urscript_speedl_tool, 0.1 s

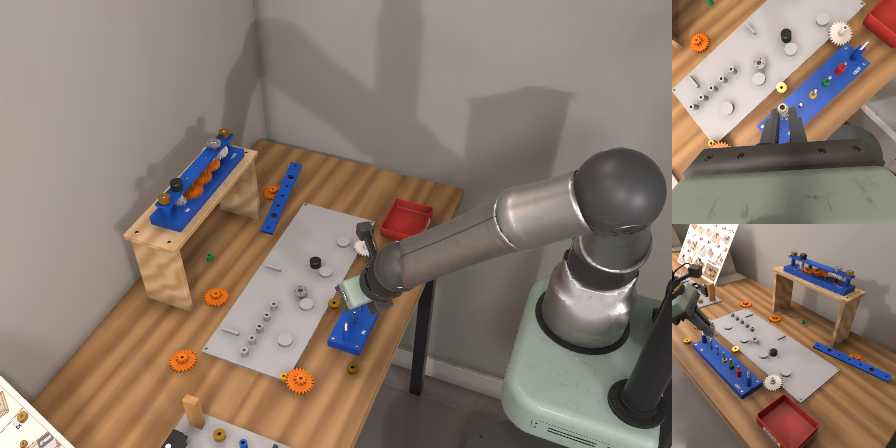R 20 941 827, -29 84 46, 88 5 48, 12. Camera 1025, -1 67 74, 100 2 0

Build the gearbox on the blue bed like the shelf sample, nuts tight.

speedl(in_tool([-0.030, 0.002, 0.014, -0.03, 0.07, -0.07]), a=5)
rq_move(255)
